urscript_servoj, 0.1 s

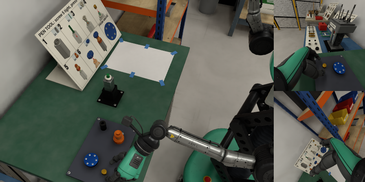R joints 31 -13 -18 130 -11 -93 93, 507 -31 448, 61 74 -29, 70 -67 -24, 96, tips 15 -12 123, 21 106 124, 4 106 125, -13 107 122, -28 104 102. L joints -14 18 23 106 -23 -70 118, 362 575 48, 58 26 -77, 41 -91 0, 23, tips 15 -20 124, 15 -73 126, 6 -43 74, -10 -41 66, -21 -39 60. Torso joints 345. Base. Camera 108 764 841, 38 -50 -78, -79 -61 0
servoj([0.5432, -0.2314, -0.3159, 2.2632, -0.1844, -1.6300, 1.6146]) # right
rq_move(0) # right
set_thumb([0.015, -0.012, 0.123]) # right
set_index([0.021, 0.106, 0.124]) # right
set_middle([0.004, 0.106, 0.125]) # right
set_ring([-0.013, 0.107, 0.122]) # right
set_little([-0.028, 0.104, 0.102]) # right
servoj([-0.2493, 0.3155, 0.4036, 1.8519, -0.3930, -1.2256, 2.0586]) # left
rq_move(195) # left
set_thumb([0.015, -0.020, 0.124]) # left
set_index([0.015, -0.073, 0.126]) # left
set_middle([0.006, -0.043, 0.074]) # left
set_ring([-0.010, -0.041, 0.066]) # left
set_little([-0.021, -0.039, 0.060]) # left
set_torso([0.345])
set_base([0.000, 0.000, 0.0000])

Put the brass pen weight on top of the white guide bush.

servoj([-0.2140, 0.3188, 0.3889, 1.7828, -0.4096, -1.1916, 2.0753]) # left
rq_move(212) # left
set_thumb([0.015, -0.026, 0.123]) # left
set_index([0.015, -0.067, 0.125]) # left
set_ring([-0.010, -0.041, 0.065]) # left
set_little([-0.021, -0.039, 0.059]) # left
set_base([0.000, 0.000, -0.0002])
